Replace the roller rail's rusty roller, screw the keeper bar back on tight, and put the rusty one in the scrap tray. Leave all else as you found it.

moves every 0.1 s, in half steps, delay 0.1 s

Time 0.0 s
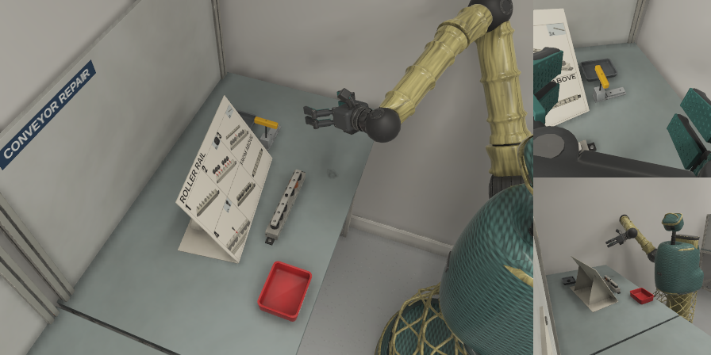C552 R534736501444539573581508558112e648690544

hold
R500496498
R500490498e500490500
R500480500e500478500
R500470500e500468500
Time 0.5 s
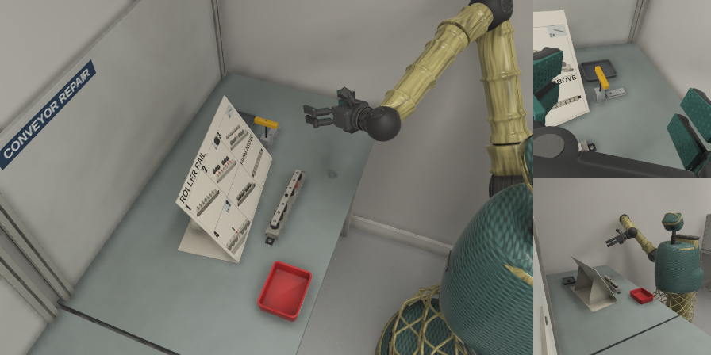C552 R534733501444539573581508558112e648688544

R500460498e500462500
R500452498e502458500
R500448498e504458500
R500454500e502460500
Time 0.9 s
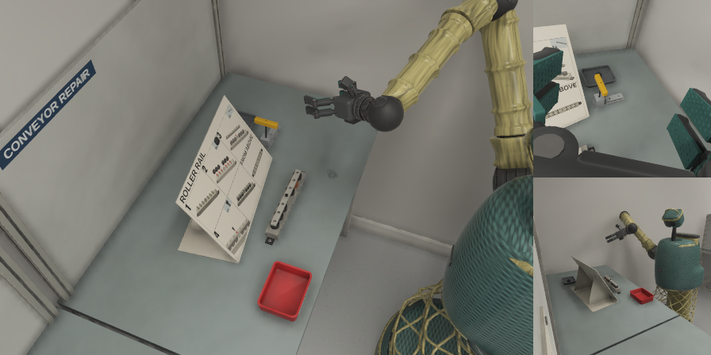C552 R534724501444539573581508558112e649681544

R500460500e500460500
R500460500e500460500
R500462498e500460500
R500460498e500460500
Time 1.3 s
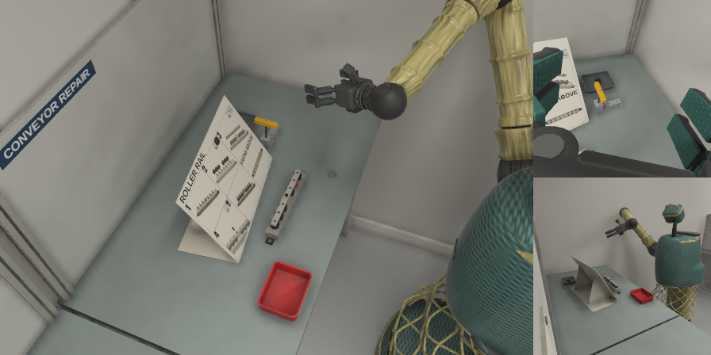C552 R535714501444539573581508558112e649670544

R500462498e498460500
R500460500e500460500
R500460500e500460500
R500460498e500460500
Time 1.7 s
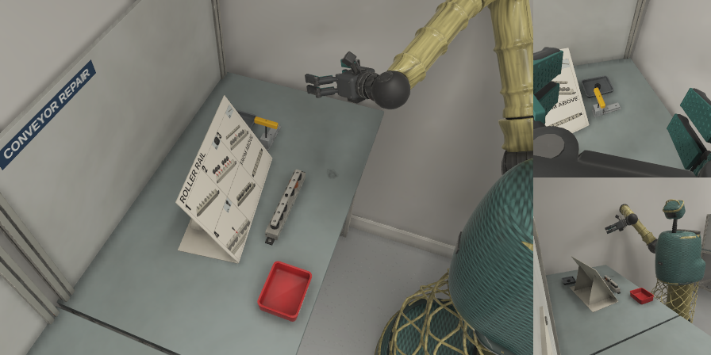C552 R534705501444539573581508558112e649661544

R500458498e500460500
R500460500e500460500
R500460500e500460500
R500460498e500460500
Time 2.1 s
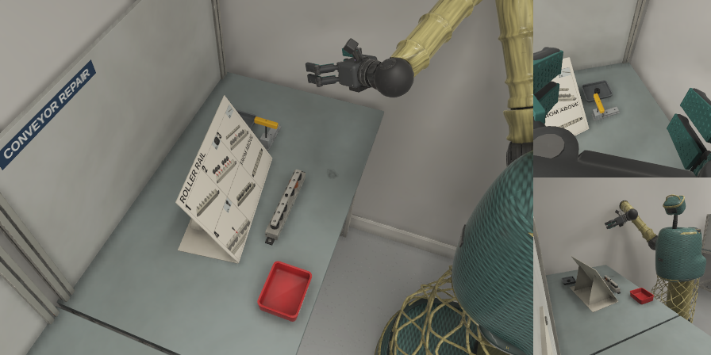C552 R534696501444539573581508558112e649652544

R500462498e500460500
R500462498e500460500
R500460500e500460500
R500460500e500460500
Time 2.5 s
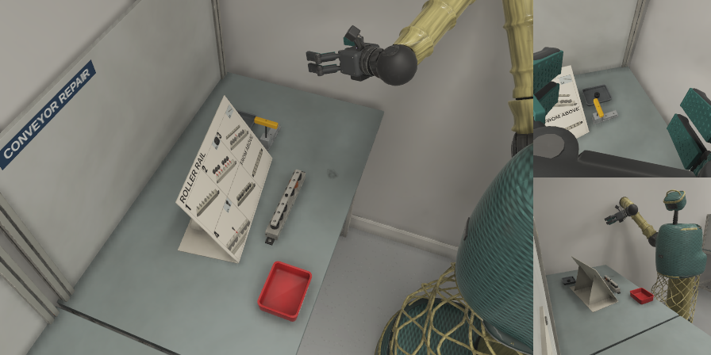C552 R534688501444539573581508558112e649643544

R500462498e498462502
R500468498e496462502
R500476500e496468502
R500488500e498482500
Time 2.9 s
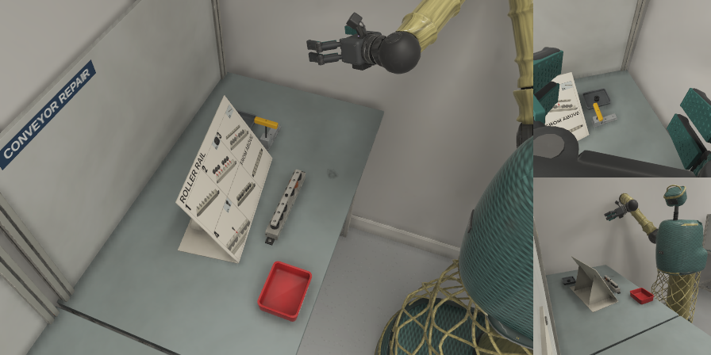C552 R534680501444539573581508558112e648635544

hold
hold
hold
hold
R502500496
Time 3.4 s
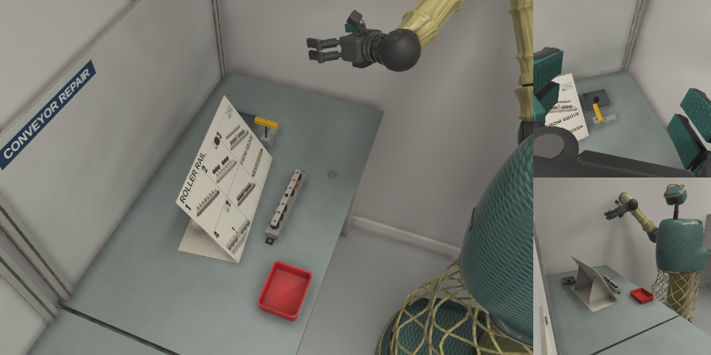C552 R534680501444539573581508558112e648635544

R499512494497496494500
R498534486494492485500e501496494
R498556478491486477500e502488486
R502574466486482469500e500486486
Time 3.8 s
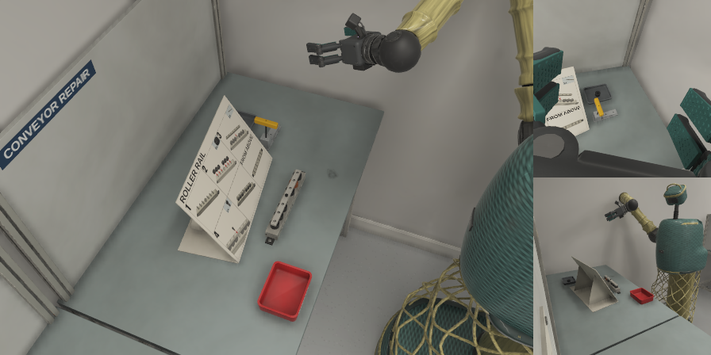C552 R534686499444546569579503561112e648634542

R507590455480478462500e500486486
R512600448473474461500e502486484
R520602441469472461500e504484481
R529596434466474464500e504482481
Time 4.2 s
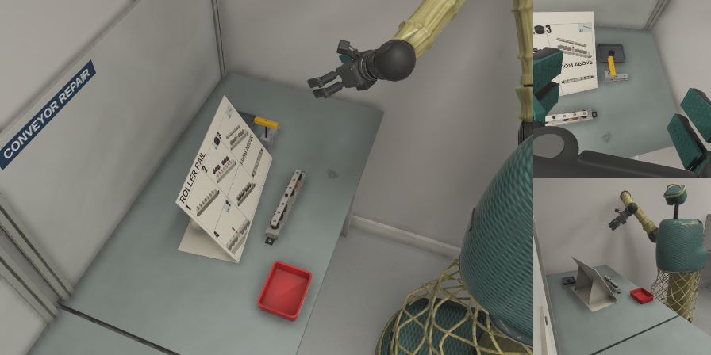C552 R536704490448566554568494573112e648631539

R531588432462476468500e504484481
R529574432463478472500e506486483
R525558439463482478500e504490485
R522544445466486486500e505492489
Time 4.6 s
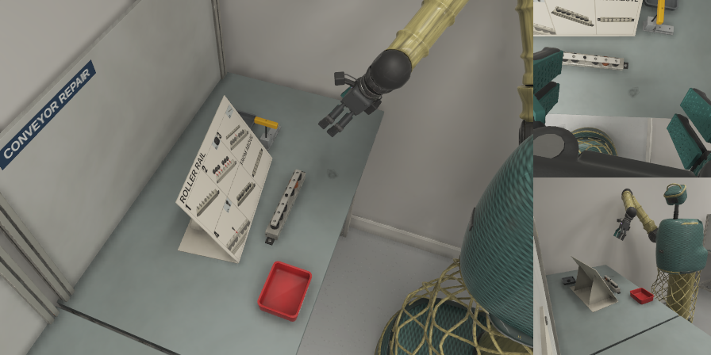C552 R542725474462590523551500586112e648626533

R515532456473490491500e505492491
R511520469479494494500e503496494
R506510479485496496500e502500500
hold
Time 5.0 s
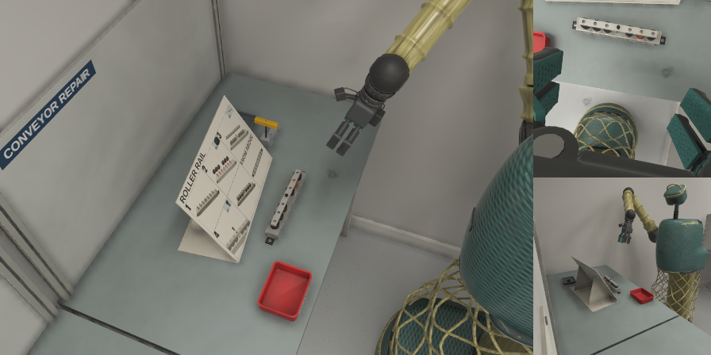C552 R546732466467594504546513588112e649624531

hold
hold
B500500503
B500500510
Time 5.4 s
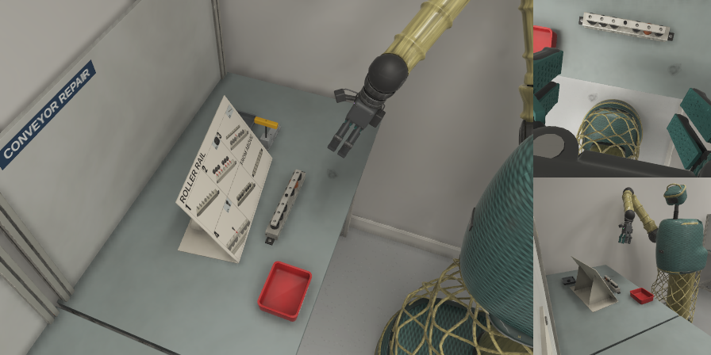C552 R546732465467595502546514588112e649625531

B500500520
R498500496 B500500530
B500500539
B500500547
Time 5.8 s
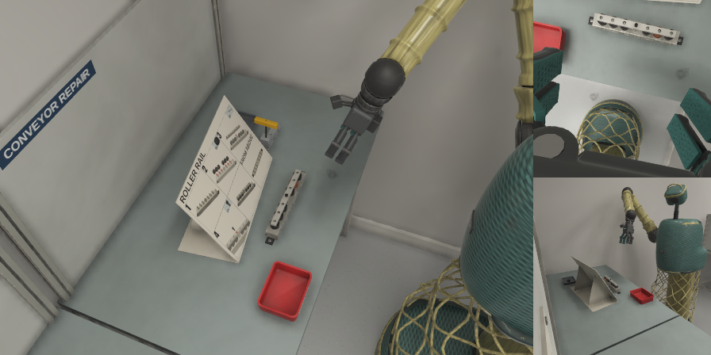C552 R541732456467595499539514591112e637625529

B500500554
R500500498 B500500561
B500500567
R498500496 B500500572
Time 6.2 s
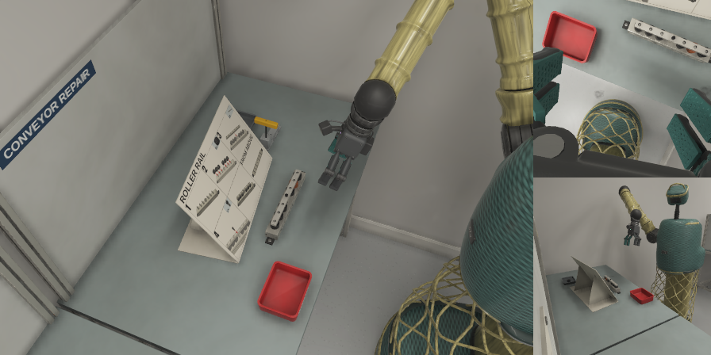C552 R534732433468595494523514596112e614624520

B500500576
B500500578
B500500579
B500500580
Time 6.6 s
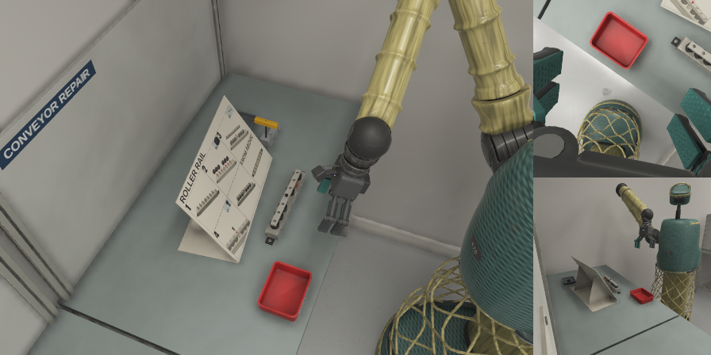C552 R530732399470595487500514599112e587624503

B500500579
B500500577
B500500573
B500500569
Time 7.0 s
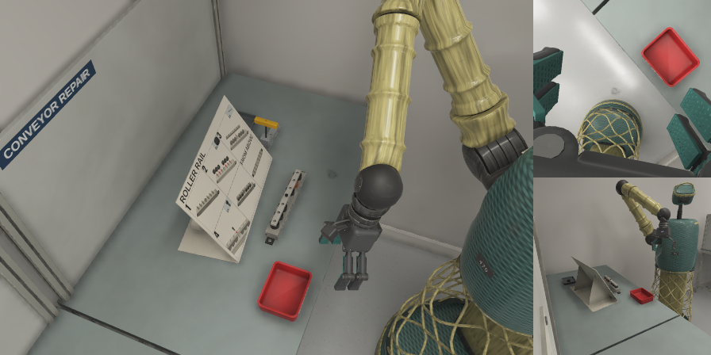C552 R534732366474595480476514596112e565624480

B500500563
B500500557
B500500550
B500500542
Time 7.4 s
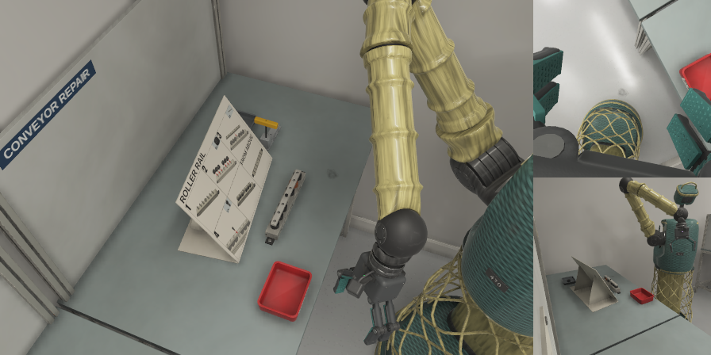C552 R543732340479595476458514590112e553624460

R500500503 B500500533
B500500524
R500498503 B500500514
R500498503 B501500505
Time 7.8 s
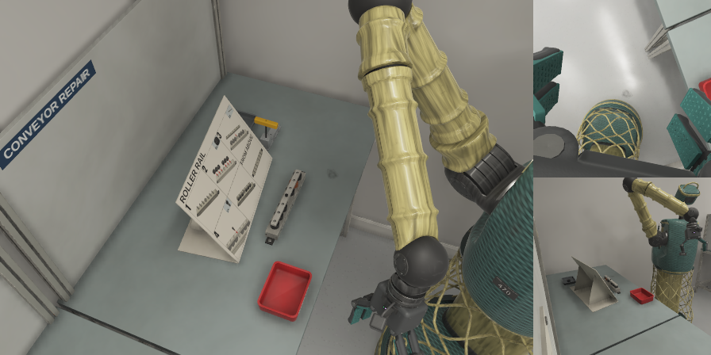C552 R549732329481595474450514586112e549624451

B508500501
B520500500
B533500499
B544500499
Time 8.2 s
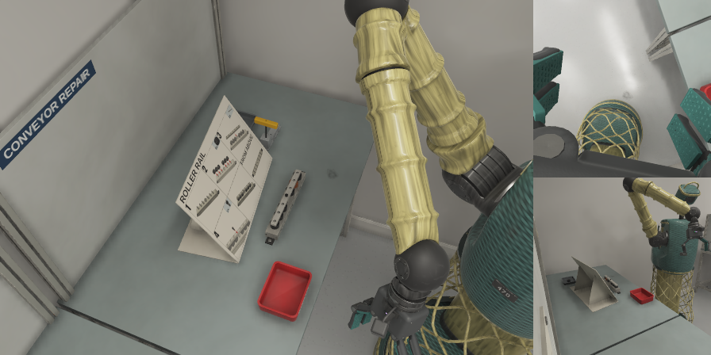C552 R545731326481594473450514585112e542624446

B553500500
B558500500
B560500500
B560500500
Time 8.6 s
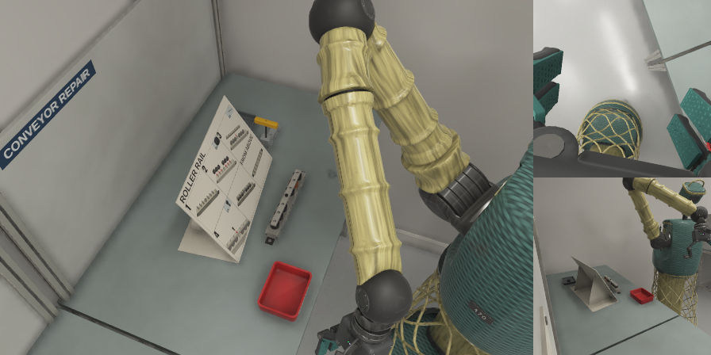C552 R525732311481594473450514585112e522625431

B557500500
B549500500
B539500500
B527500500
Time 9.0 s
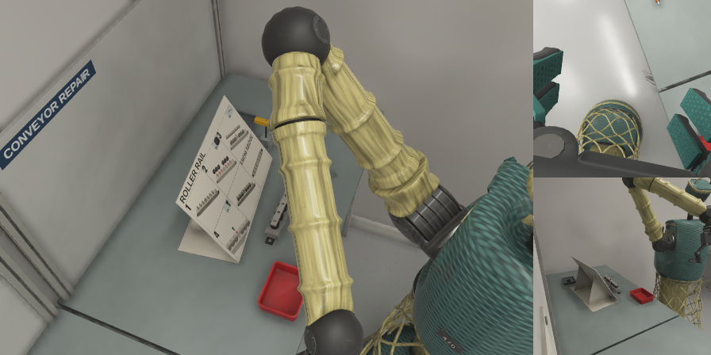C552 R506732297481595474450514585112e505625418

B514500500
B504500498
B500500492
B499500483
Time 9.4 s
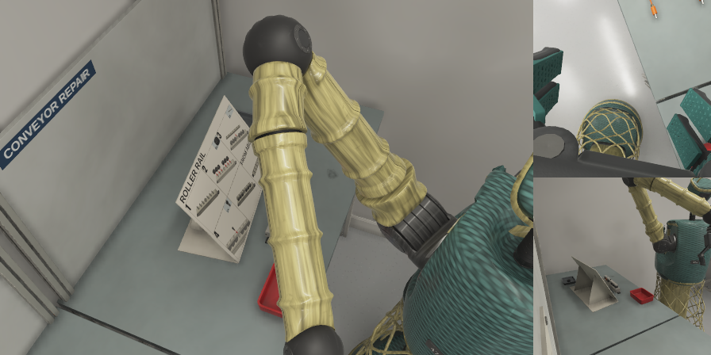C552 R502732294481595474450514586112e502625417

B499500475
R498500501 B499500467
B500500460
B500500453
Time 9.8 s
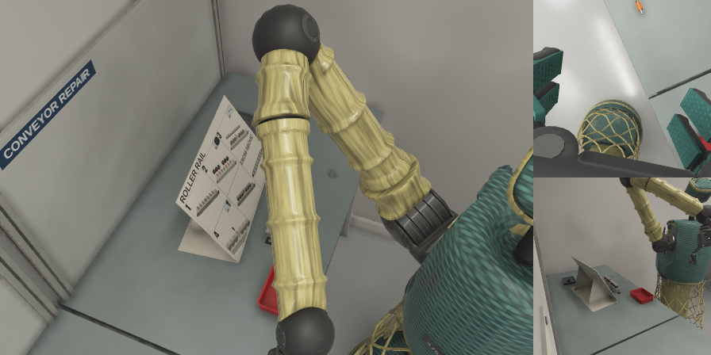C552 R497732305479595475458514590112e508625429

R500500500 B499500447
B500500441
B500500435
R500500500 B500500431
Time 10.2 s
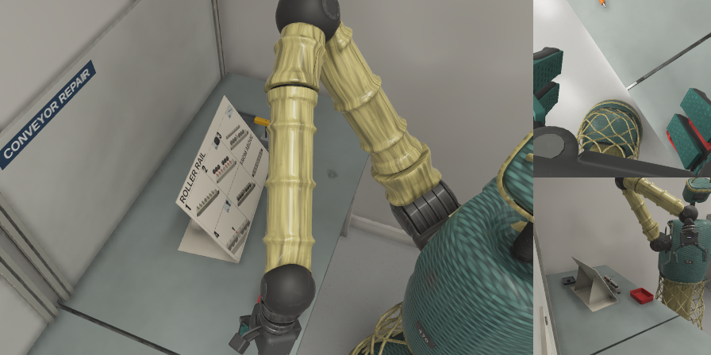C552 R489732324476595479471514595112e517625444

B500500427
R502500501500502500500 B500500424
R502498501 B500500421
B500500419
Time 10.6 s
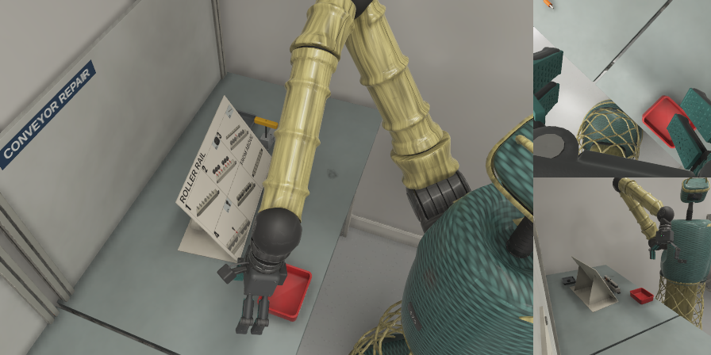C552 R483732360471595485497514599112e544625471

B500500419
B500500419
B500500419
B500500420
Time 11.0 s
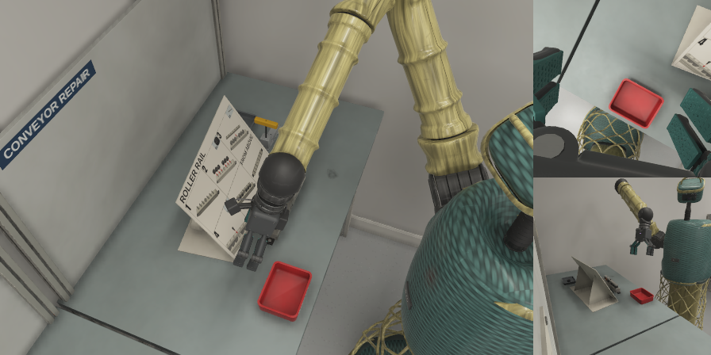C552 R487732395468595493522514597112e573625488

B500500423
B500500427
B500500430
B500500435
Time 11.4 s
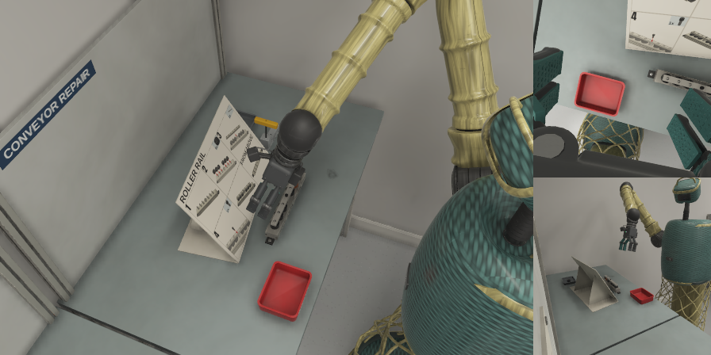C552 R497732427467595501543514589112e602625496

R500500498 B500500440
B500500446
B500500452
B500500459
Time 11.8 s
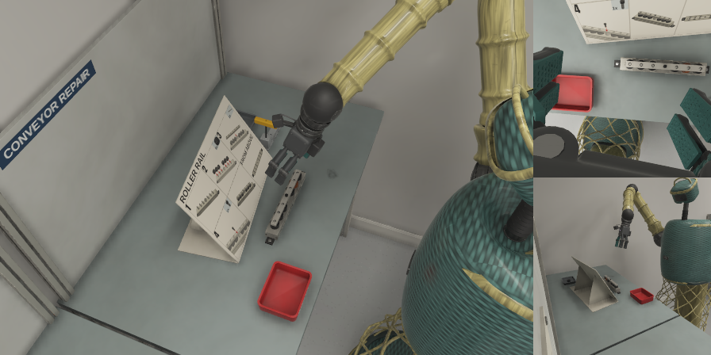C552 R510732448468595506559514580112e624625498

B500500466
R497500499 B500500473
R497500497 B500500481
B500500490
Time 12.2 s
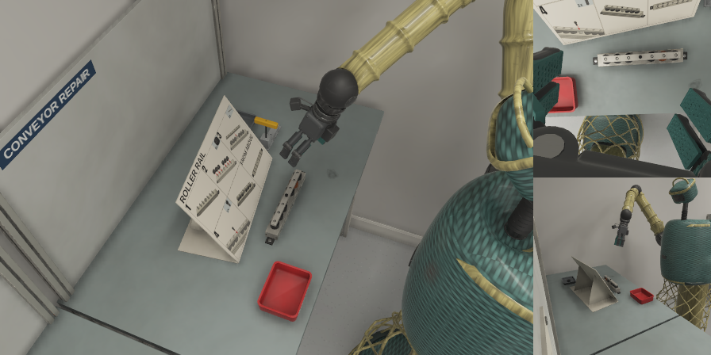C552 R519732459469595510566514574112e636625497

R497500497500498500500
hold
R500500500
hold
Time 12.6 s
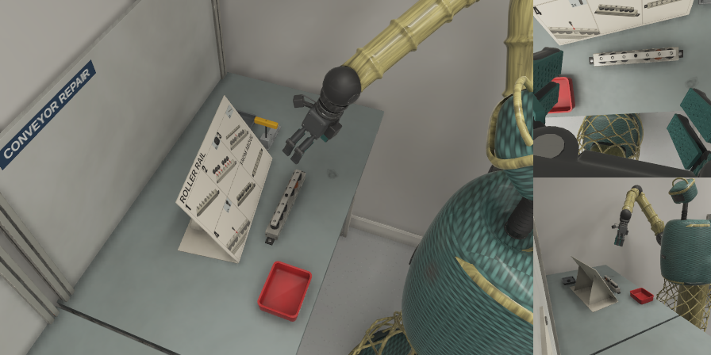C552 R520732460469595510566514574112e636625498

hold
hold
R491506521502498499491
R479514545506494498480
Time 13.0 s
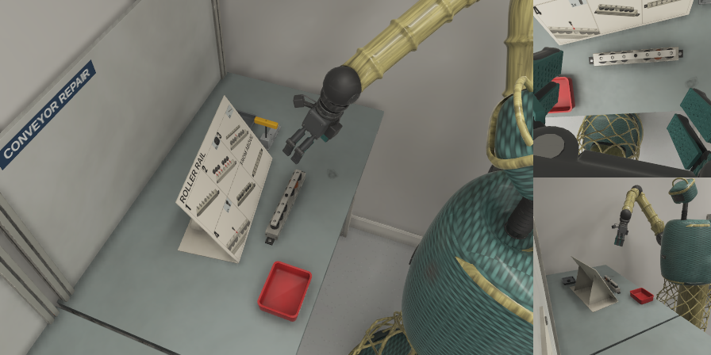C552 R520732460469595510566514574112e636625498

R467524571507490497500
R459530589508488499500
R458534596510488498500
R456538598512488498500
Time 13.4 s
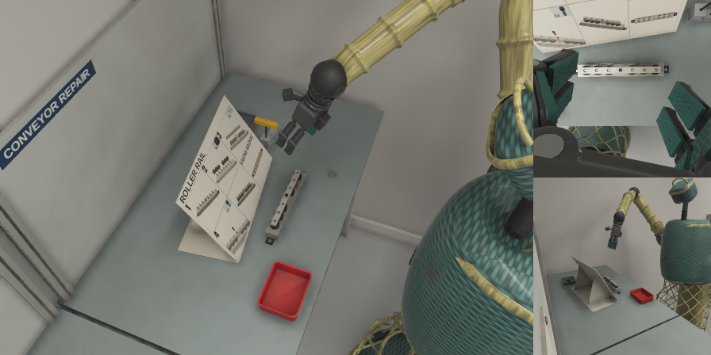C552 R512737477470594512560509579092e630632506

R456540596510486498500
R457544594508486499500
R459548595506488493500
R459550593502488489500
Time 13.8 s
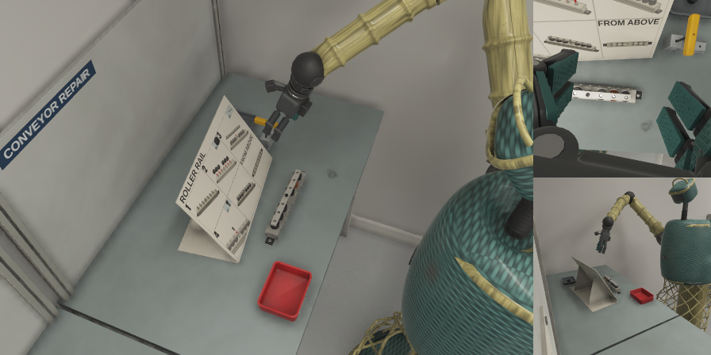C552 R503745496470594515553503585092e625639513

R457552589495486481500
R460554586490486474500
R465552582487488473500
R469546570488490475500
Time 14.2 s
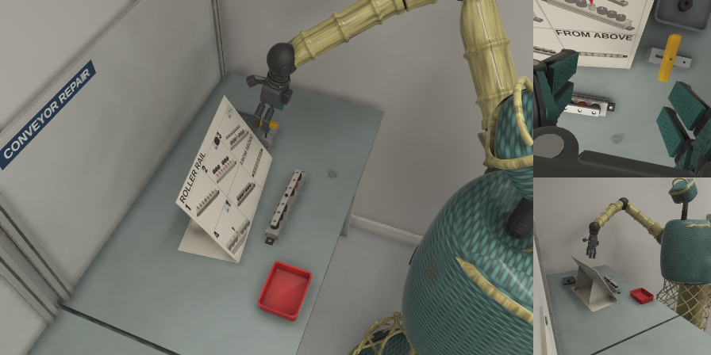C552 R493758518486599508543499590092e609657524

R476534550490494480500
R484522532492496486500
R495514515
R499512503
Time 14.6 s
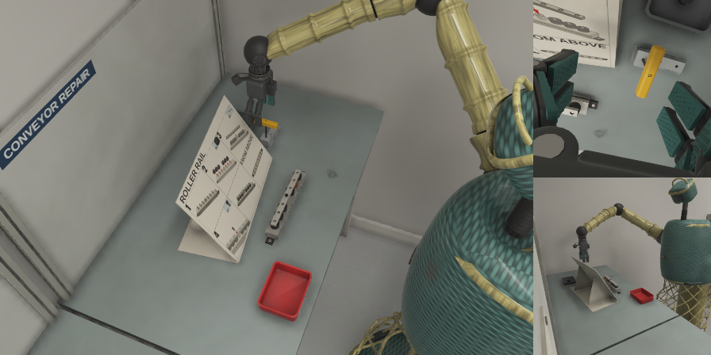C552 R488765528500600499538501592092e601666526

R499510498
R499508498
R499506498
R502504499
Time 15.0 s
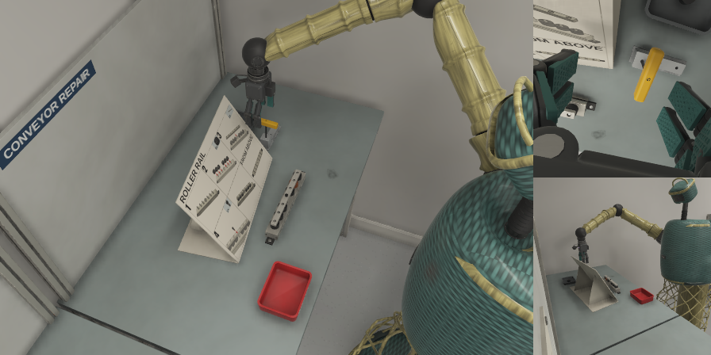C552 R488767528500600500538500592092e600666526

R502502499
hold
hold
R505516513500500500466
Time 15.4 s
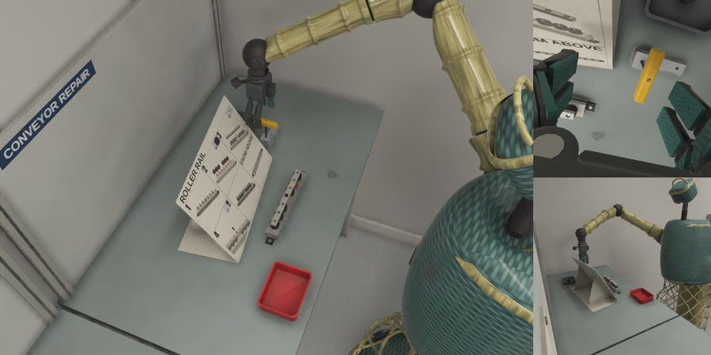C552 R488768529500600500538500592092e600667527

R513536529500500500460
R520556540500500500460
R520566541500500500479
R512562525
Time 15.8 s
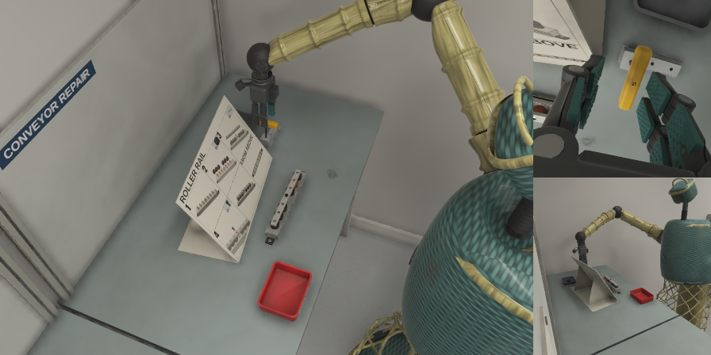C552 R492779537500600500538500592046e601673530

R505556507
R502542499
R499528498
R499512498
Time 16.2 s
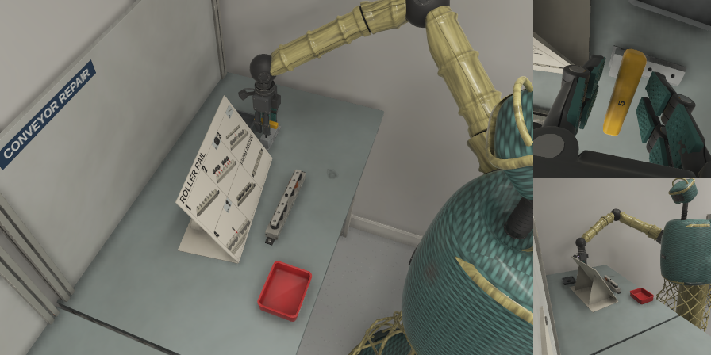C552 R492789538500600500538500592046e599677532

hold
hold
R500498500500500500460
R500500500500500500460
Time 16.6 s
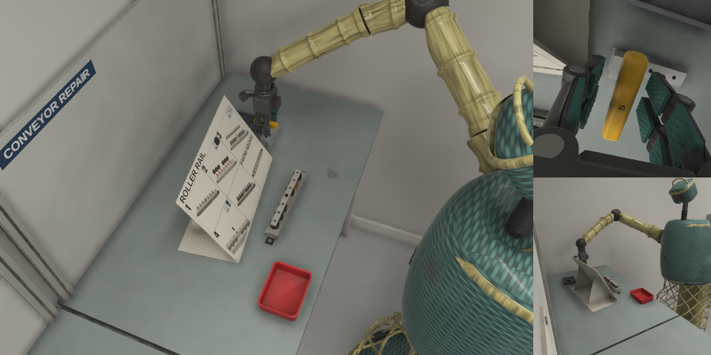C552 R492789538500600500538500592042e599678532

R499500498500500500460
R499500498502500499480
hold
hold
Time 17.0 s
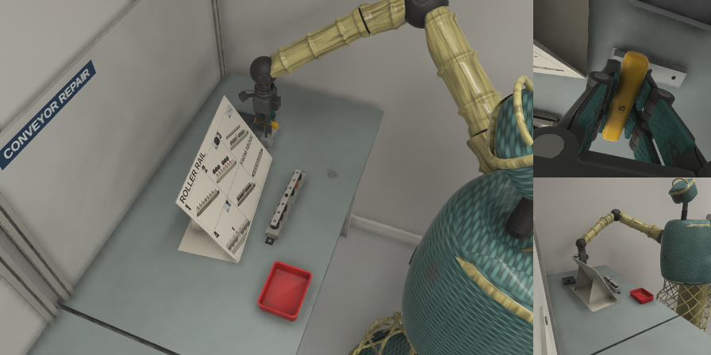C552 R492790538500600501538499592016e599677532

hold
R500478500
R500454500
R499438498
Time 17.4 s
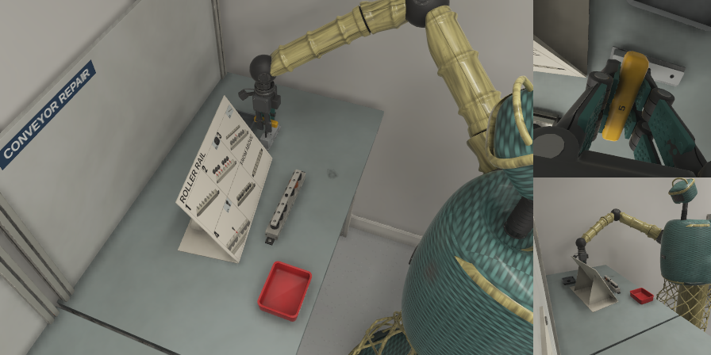C552 R492785538500600500538500592016e600675531

R500436496500498500500e513470489
R503438486500496500500e515468488
R505444468499494498500e515468488
R513458435499486498500
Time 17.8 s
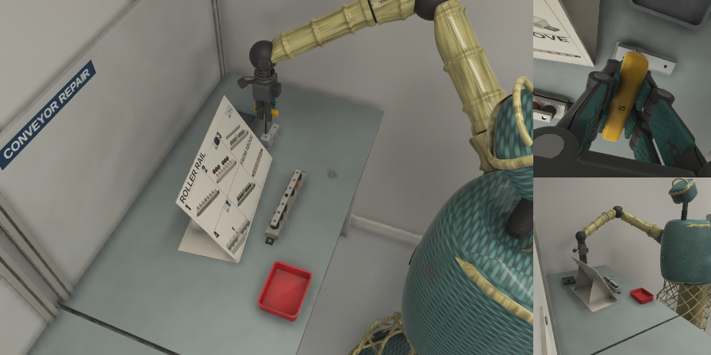C552 R493772534500600500536500593016e604668529

R520474407499478498500
R523484393499476498500
R524490390499474498500
R524496390499474496500
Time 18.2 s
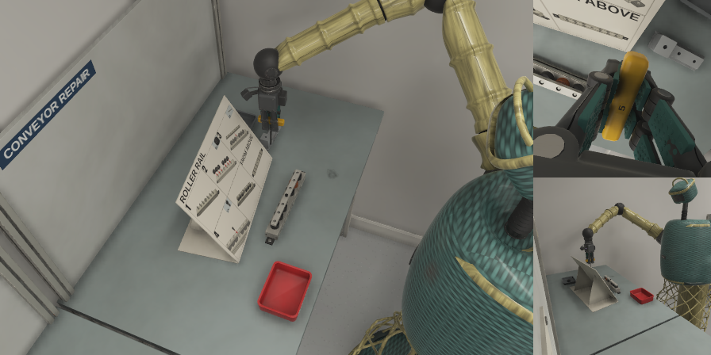C552 R498768512501600501518499598016e607662526

R525500387499474496500
R523504386497474497500
R523508388497474497500
R523512399499476498500
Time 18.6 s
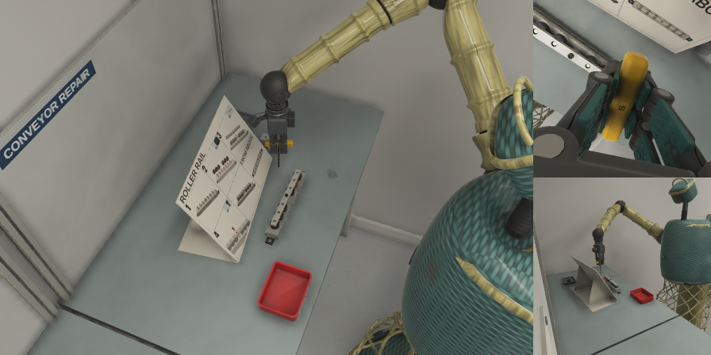C552 R504769488503600501499499600016e604657522

R519512411499480498500
R513510435497486499500
R509508456497490499500
R505508479
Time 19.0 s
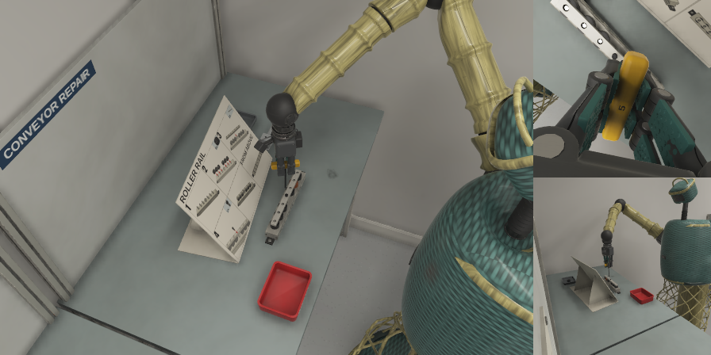C552 R508771473504600501486499599016e600655519

R502510493
R499510498
R500508500
R500504500
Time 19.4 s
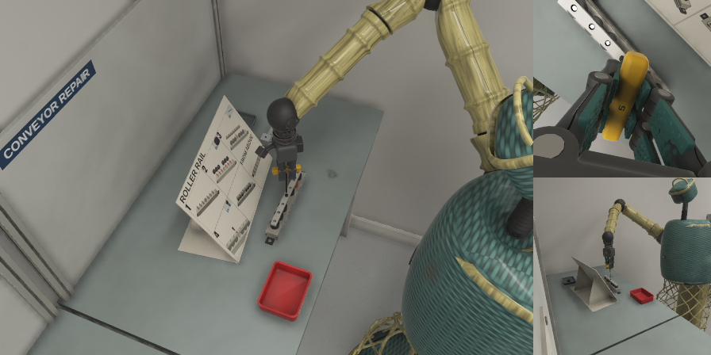C552 R508773472504600501486500599016e598656519

R500504500
hold
hold
hold
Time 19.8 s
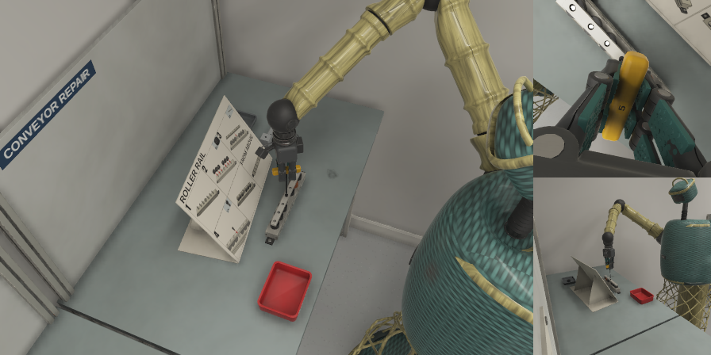C552 R508774472504600501486500599016e598657519

R501502497
R500506496
R501508497
R499506498
R500506500
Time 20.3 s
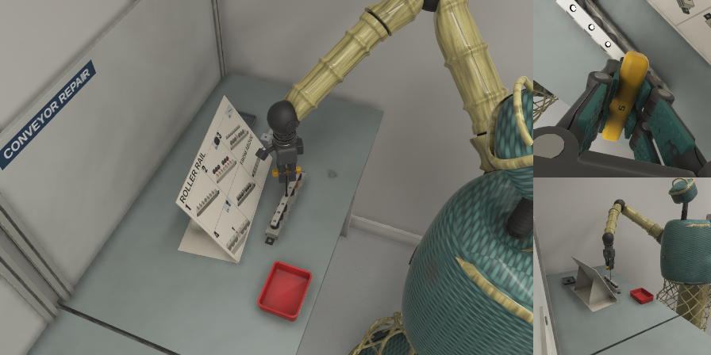C552 R508775472504600501486500599016e597657519

R500508500
hold
R501502497
hold
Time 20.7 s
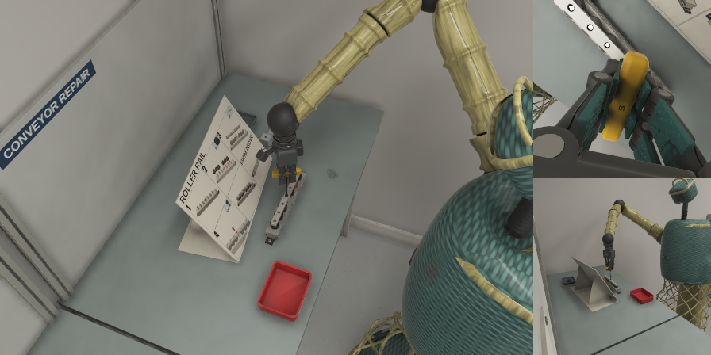C552 R508777472504600501486500599016e597657519

hold
hold
hold
R500500500498474501500
R500502500500446500500
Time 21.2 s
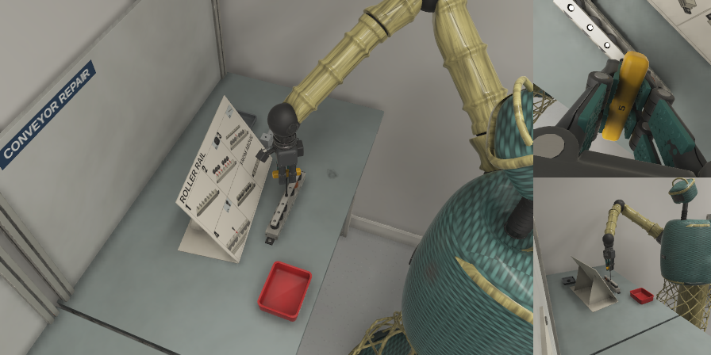C552 R508777472504600501483499599016e597658520

R500502500500424500500
R500502500498408501500
R500502500498400501500
R500502500498398501500
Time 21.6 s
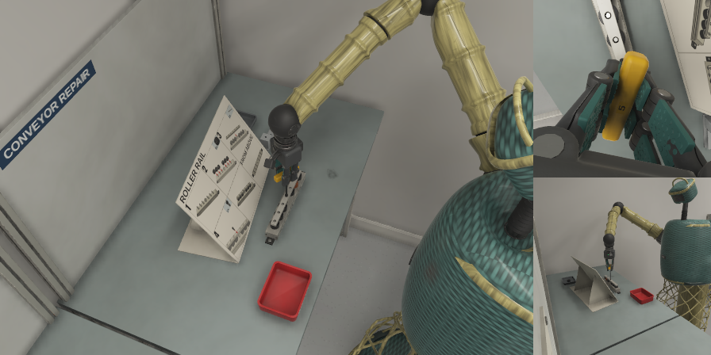C552 R508777472502600503429499571016e599665525

R498502501497398499500
R497502499499398498500
R499502498498398501500
R500502500498400501500
